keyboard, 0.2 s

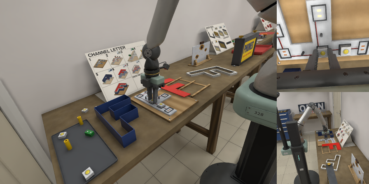R 29 329 570, -5 100 -3, 63 1 -78, 23. Camera 1148, -6 44 89, 99 12 0

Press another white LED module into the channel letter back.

> x23
